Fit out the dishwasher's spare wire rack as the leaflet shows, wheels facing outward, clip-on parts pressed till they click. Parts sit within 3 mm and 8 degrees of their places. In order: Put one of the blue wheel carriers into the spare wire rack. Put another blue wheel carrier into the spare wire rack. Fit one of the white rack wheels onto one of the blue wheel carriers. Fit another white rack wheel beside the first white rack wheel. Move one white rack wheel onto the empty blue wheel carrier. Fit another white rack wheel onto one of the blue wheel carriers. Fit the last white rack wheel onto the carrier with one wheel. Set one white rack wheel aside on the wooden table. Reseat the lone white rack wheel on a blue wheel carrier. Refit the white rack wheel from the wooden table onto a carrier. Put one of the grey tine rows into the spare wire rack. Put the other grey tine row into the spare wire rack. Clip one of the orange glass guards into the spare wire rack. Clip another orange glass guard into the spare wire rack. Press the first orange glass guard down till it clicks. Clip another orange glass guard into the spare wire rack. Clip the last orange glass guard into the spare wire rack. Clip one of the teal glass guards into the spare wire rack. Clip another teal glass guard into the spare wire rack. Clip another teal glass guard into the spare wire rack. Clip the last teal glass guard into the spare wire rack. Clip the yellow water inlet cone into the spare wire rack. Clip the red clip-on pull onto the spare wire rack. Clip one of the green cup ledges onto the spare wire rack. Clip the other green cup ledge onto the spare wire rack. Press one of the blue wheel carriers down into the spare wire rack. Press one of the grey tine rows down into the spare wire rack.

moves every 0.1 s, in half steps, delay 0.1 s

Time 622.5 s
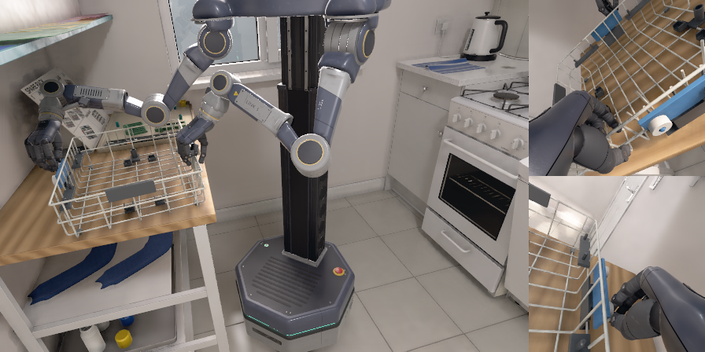C530 R343605459509597476496476403000t513543623i521555625m504554626r488549622l472551609e407583512 L444606459499600500595501532010t515471624i515436625m507456569r490460566l479461559e525589422

Lm499501509
Lm499500510
L506518505
L499522502m500500510
L496522498m500499510
L498522499
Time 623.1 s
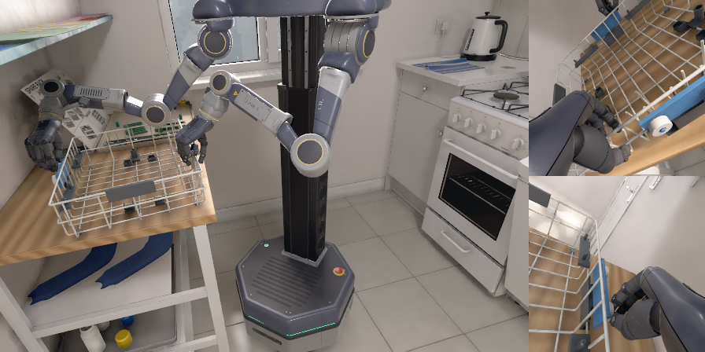C530 R343604459508597476496476403000t512543623i521555625m504554626r488549622l472550609e407583512 L444606459499600500595501532010t515471624i515436625m506457570r490460566l479461559e525589422

Lm500500505
Lm500499503
Lr500500503
Lm499499501r500500503
hold
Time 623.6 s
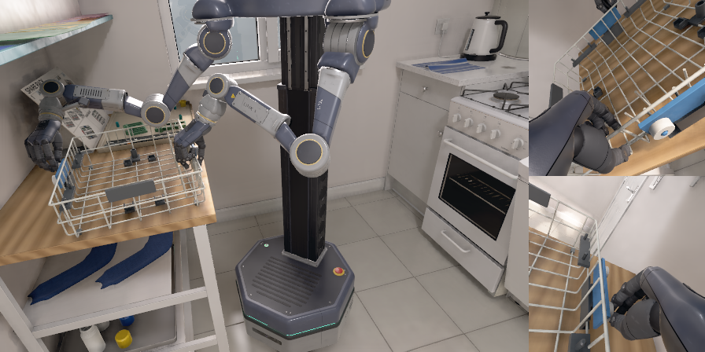C530 R343605459509597476496476403000t513543623i521555625m504554626r488549622l472550609e407583512 L443608458500600500595500532011t515471624i515436625m506455580r490459564l479460559e525589422

Lm500500499r500500504
R510500503
R512500503 L506506505m500501498r500501504
R514500502 L505506504m500500497
R516500503 Lm500500497
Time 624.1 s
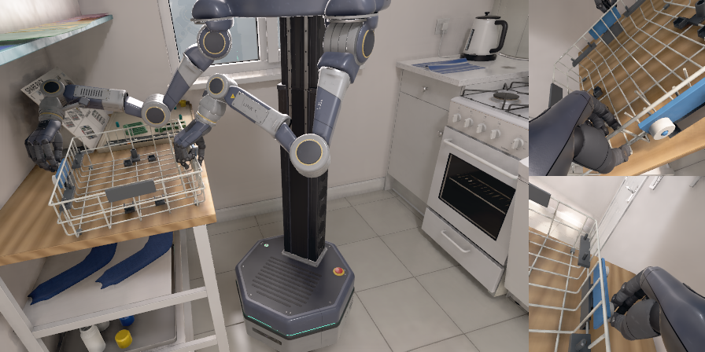C530 R343605459508597476496476403000t512543623i521555625m504554626r488549622l472550609e408583512 L442608458500600500595500532011t515471624i515436625m506455579r490459566l479461559e525589422

R515500505 L505502503m500501498
R515502505 L504498502m500501498r500501500
hold
Lm500501498r500500499
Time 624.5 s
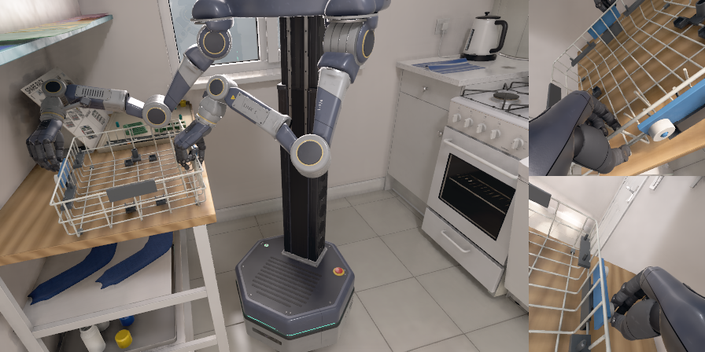C530 R344604459508597476496476403000t512543623i521555625m504554626r488549622l472550609e408584512 L442609458500600500595500532011t515471624i515436625m506456576r490460568l479461559e525589422

hold
Lr500500499
Lr500500499
hold
R510502503m500500499r500501500l500501500 Lr500499499
R505504503t504495502i501500500m500502500r500504500l500504500
R502504501t503493502i500502500m500504500r500508500l501506500
R500504500t503492501i500503500m500505500r500508500l500507500
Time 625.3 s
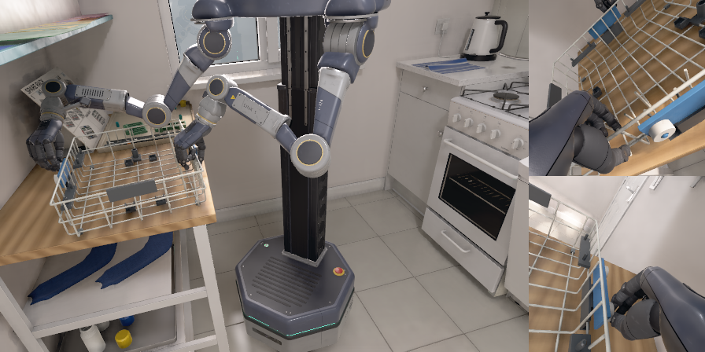C530 R344605459509597476496476403000t512543623i521555625m504554625r488550621l472552609e408584512 L442609458500600500595500532010t515471624i515436625m506457575r490460567l479461559e525589422

R498502499t503492501i500504500r500507500l500507500 L500500500
Rt503492501l500505500
Rt503493501i500501500 L500498500
L499498502
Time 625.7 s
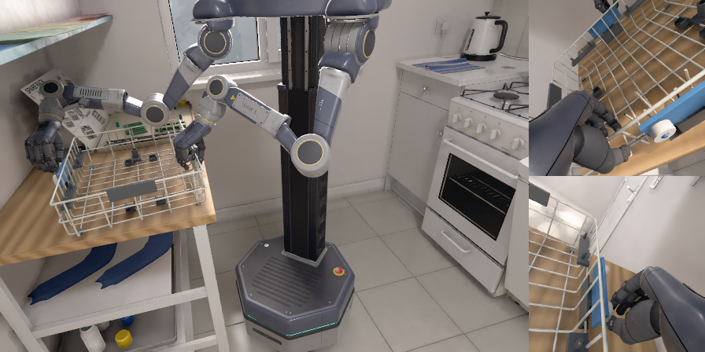C530 R343605459509597476497476403007t514536624i521559625m504559625r488559621l472560609e407583512 L442609458500600500595500532010t515471624i515436625m506457575r490460566l479461559e525589422

Rt502496501 Le496494494
hold
R504498500t502498501
Rt503500500
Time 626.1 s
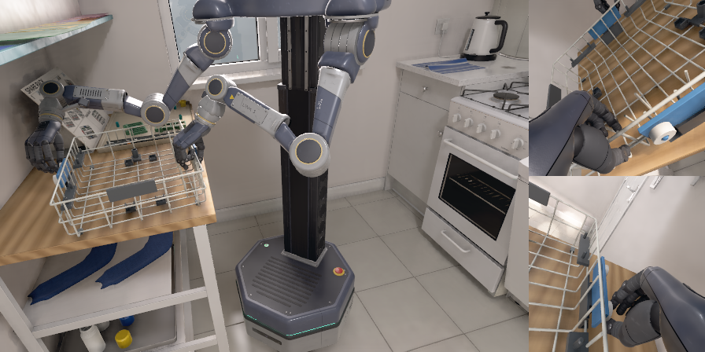C530 R343605459509597476497476403012t514532625i521559625m504559625r488559621l473561609e407583512 L442609458500600500595500532010t515471624i515436625m506457575r490460566l479461559e524588422

hold
Rt503501500
Rt503501500
Rt503502500
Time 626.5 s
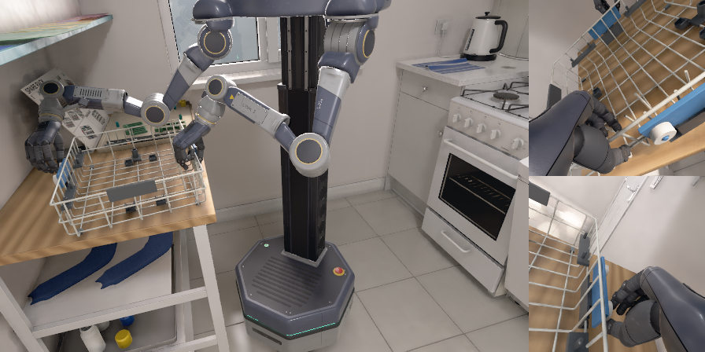C530 R343605459509597476497476403012t515532624i521559625m504559625r488559621l473561609e407583512 L442609458500600500595500532010t515471624i515436625m506457575r490460566l479461559e524588422

R507498503 L502498501
R509498504t502502500 L500498500
R512498503 L501498498
R514496502
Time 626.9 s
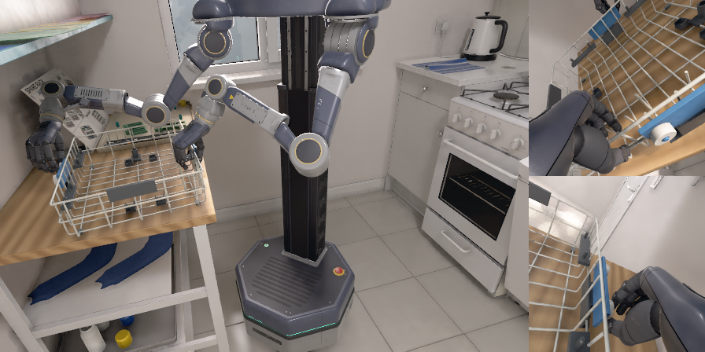C530 R343605459509597476497476403010t514534624i521559625m504559625r488559621l473561609e408583512 L441609458500600500595500532010t515471624i515436625m506457575r490460566l479461559e524588422

R514496502t505501500 L503500499
R514498502
R514498502t507501500i501499500
Ri501498500 L504498500
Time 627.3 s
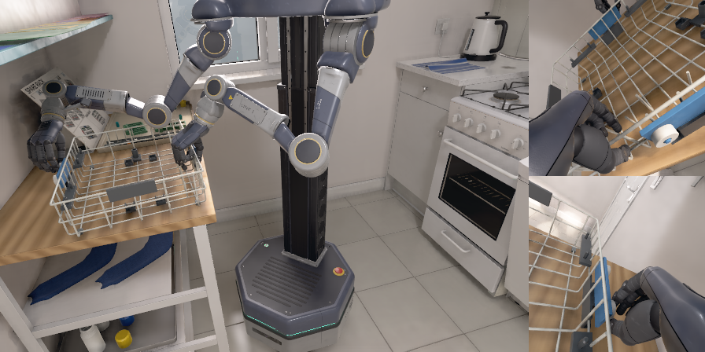C530 R344605459508597476496476403010t512535624i520560626m504559625r488559621l473561609e409584512 L441609458500600500595500532010t515471624i515436625m506457575r490460566l479461559e524588421

Rt508501501
Rt508501500
Ri500497499
hold
R509498500t505503500i500496499m500498500r500499500l500499500 L504498502
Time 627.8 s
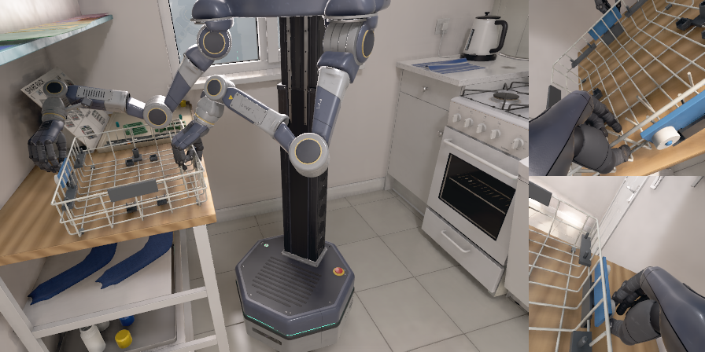C530 R344605460509597476496476403010t513534625i521560626m504559625r488559621l473561609e409585512 L441609458500600500595500532010t515471624i515436625m506457575r490460566l479461559e524588421

R503498499t503505499m500499500r500495500l500495500
R500498496t503510497i500494498m500498499r500494500l500494500 L502498501
R501498494t503515495i499491497m500497498r499500500l500501500 L498500499
R501496494t503511497i500494498m500497499r500503500l500503500 L496500498
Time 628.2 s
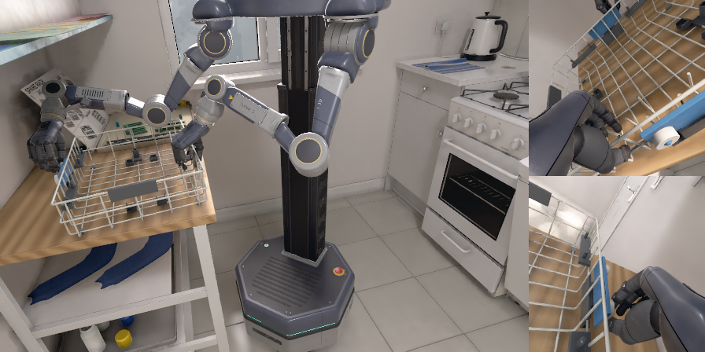C530 R344605459509597476497476403004t513538624i521556625m504557625r488555622l472556609e408584512 L441609458500600500595500532010t515471624i515436625m506457575r490460566l479461559e524588421

R503496495t502507498
Rt502502500i500498500 L499498497
R504498500t501498501i500500501m500501501 Lt500498500
Rt501496502i500502501 L498498499
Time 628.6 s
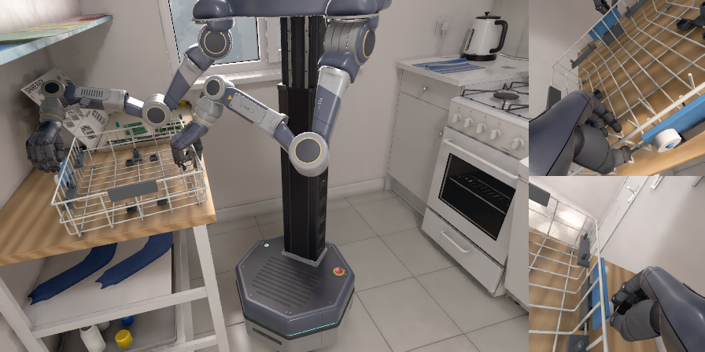C530 R344605458509597476497476403000t514543622i521554625m504555624r488558622l472560609e408583512 L440609457500600500595500532012t515473625i515436625m506457575r490460566l479461559e523588421

Rt501494502i500503501m500502501 Lt500496499
hold
Lt500495499
Lt500495499
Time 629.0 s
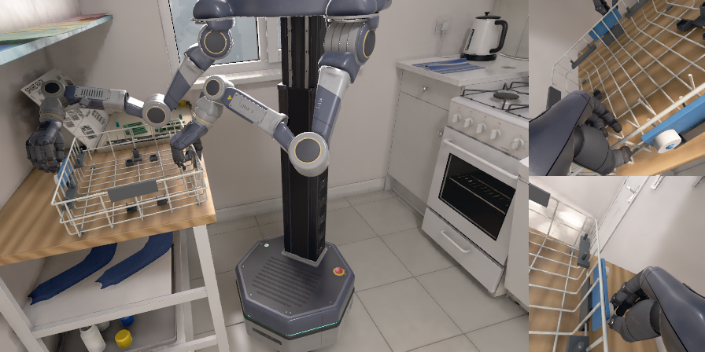C530 R344605458509597476497476403002t513539624i521557626m504557625r488558622l472560609e408583512 L440609458500600500595500532012t515473624i515436625m506457575r490460566l479461559e523588421

Lt500494499
hold
Lt500494500
R500498504
L499498497
R505498504 Lt501494499
